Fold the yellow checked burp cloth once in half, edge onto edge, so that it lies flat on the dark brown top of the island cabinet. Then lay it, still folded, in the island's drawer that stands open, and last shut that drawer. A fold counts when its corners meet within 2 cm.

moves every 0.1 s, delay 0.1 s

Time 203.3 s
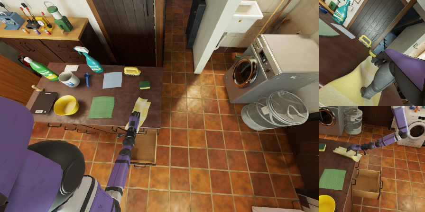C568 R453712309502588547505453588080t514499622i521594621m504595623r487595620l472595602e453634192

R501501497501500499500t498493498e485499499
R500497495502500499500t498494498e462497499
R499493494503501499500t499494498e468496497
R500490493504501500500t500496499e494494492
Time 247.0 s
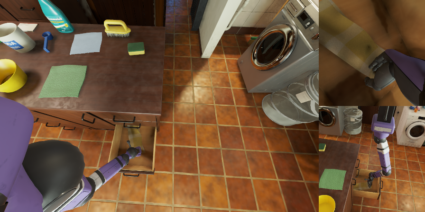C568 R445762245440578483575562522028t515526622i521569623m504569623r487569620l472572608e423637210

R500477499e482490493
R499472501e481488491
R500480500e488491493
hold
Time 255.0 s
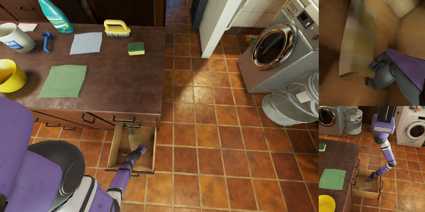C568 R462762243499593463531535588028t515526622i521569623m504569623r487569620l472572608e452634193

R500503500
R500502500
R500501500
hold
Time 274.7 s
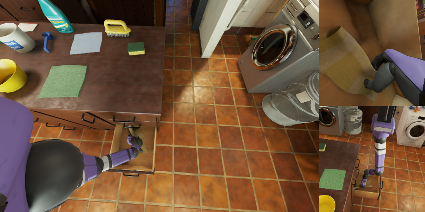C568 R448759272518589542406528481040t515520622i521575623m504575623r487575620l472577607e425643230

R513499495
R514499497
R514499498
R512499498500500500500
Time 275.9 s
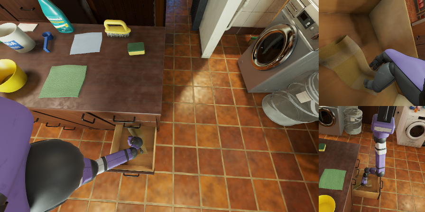C568 R452752269524591535408533478040t515520622i521575623m504575623r487575620l472577607e420640228

R496489501495500494500
R497492502497500496500
R498497501499500498500
hold
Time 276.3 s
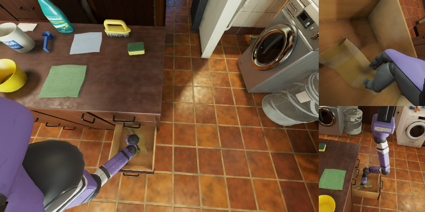C568 R451748270531590529411538477040t515520622i521575623m504575623r487575620l472577607e428639212

hold
R500500499500501500500
R500500500500503500500
R499500500499506499500
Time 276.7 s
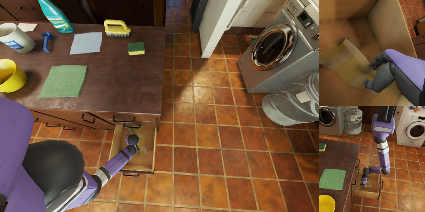C568 R451748270532590529410538478040t515520622i521575623m504575623r487575620l472577607e428639212

R498500499499511499500
R497500498499514500500
R496500499498517500500
R496500500498518500500
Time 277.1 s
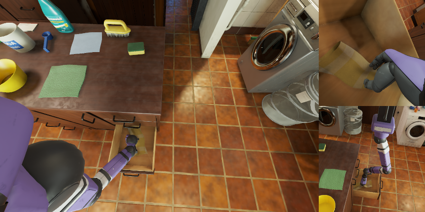C568 R450748269537591520408538495040t515520622i521575623m504575623r487575620l472577607e431638208

R498500498498519500500
R497500497498520501500
R497501497498519501500
R498501497498519501500
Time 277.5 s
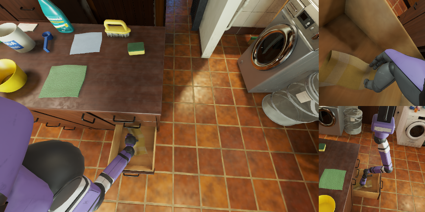C568 R449748268540591508409538517040t515520622i521575623m504575623r487575620l472577607e434638205

R499501496498519501500
R499500496498519501500
R499500497498519500500
R501501496497519500500
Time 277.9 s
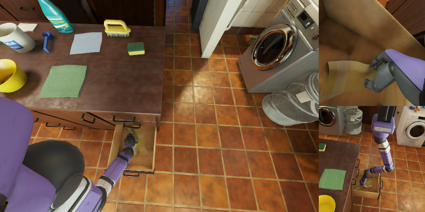C568 R448748266539592492418538543040t515520622i521575623m504575623r487575620l472577607e439637201

R503501496497519501500
R502501497498520501500
R502500498498520500500
R505500497498519500500
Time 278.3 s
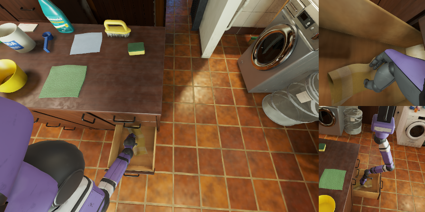C568 R449749264534592480431539561040t515520622i521575623m504575623r487575620l472577607e440637200

R505500499499519500500
R502501499499519500500
R504500499499519500500
R506500499499519500500
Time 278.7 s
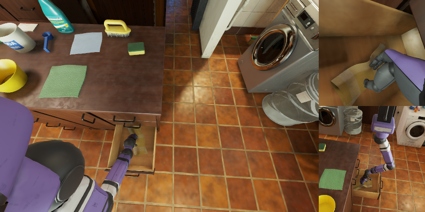C568 R450749263526591468453540579040t515520622i521575623m504575623r487575620l472577607e445636197

R504500500500519500500
R504500500500519500500
R506500500500519500500
R505500500501519501500
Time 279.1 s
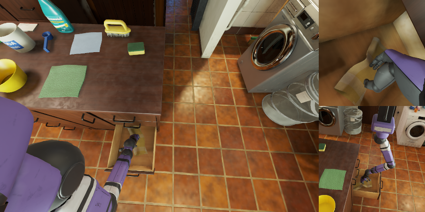C568 R452749262517591463474540588040t515520622i521575623m504575623r487575620l472577607e449636196

R503500496503519501500
R501500488503518502500
R500502470502513502500e500488480
R493504455501508502500
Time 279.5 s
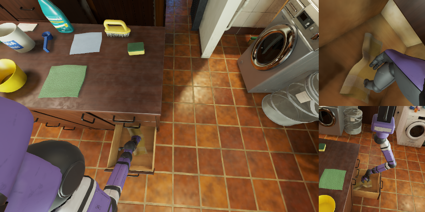C568 R453749259504593463497537593040t515520622i521575623m504575623r487575620l472577607e450634193

R490506450499505503500
R487508458497504505500
R486509474496503506500
R489508484497501505500
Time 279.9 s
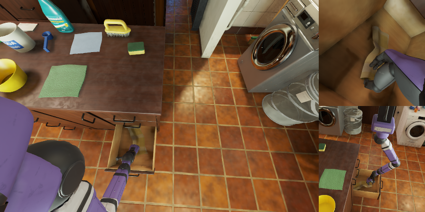C568 R448751241496592461502539592040t515520622i521575623m504575623r487575620l472577607e449628185

R492509492
R497510496499500500500
R502509499499501499500
R505508500499501498500
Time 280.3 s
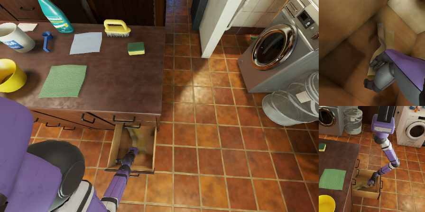C568 R445755237494591459502542591040t515520622i521575623m504575623r487575620l472577607e449629186

R509507500500501497500
R508507500500501496500
R510506499499501496500
R510507499499501497500
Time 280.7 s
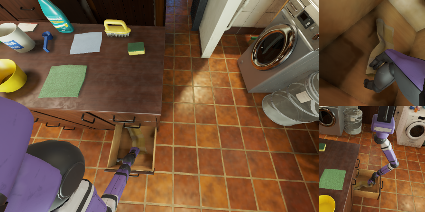C568 R449758237497591458505542591040t515520622i521575623m504575623r487575620l472577607e448631188

R511507500500501497500
R511506500500501496500
R508504499500501496500
R507501499500501497500
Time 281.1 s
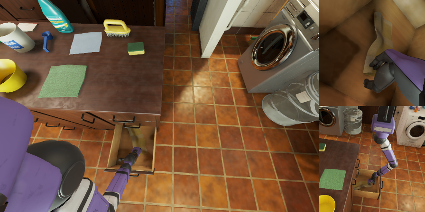C568 R453761237501591458508542590040t515520622i521575623m504575623r487575620l472577607e449632190

R507498499
R504495500499500499500
R501493500
R499491500
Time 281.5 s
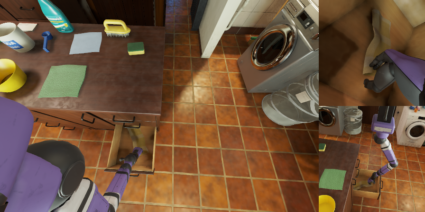C568 R455760237502590457510543590040t515520622i521575623m504575623r487575620l472577607e450632190

R501490499
R502490500
R501490501501502499500
R502490501502504499500
